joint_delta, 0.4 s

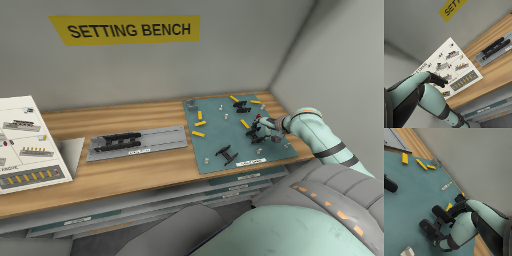R joints -31 45 35 131 75 -82 35, 275 -480 58, 0 -1 -100, 98 -17 0, 51, tips 12 9 105, 18 72 105, 4 72 105. L joints -19 90 49 142 114 -97 78, 322 340 265, -1 0 -100, -100 -1 1, 81, tips 13 10 103, 18 -89 104, 3 -90 105. Torso joints 279. Base. Head -29 47. Camera 105 -39 541, 53 -33 -78, -48 -87 4

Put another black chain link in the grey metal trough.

R544630513515707481390485t503533492i499476496m500486497 L500501499499499501499500
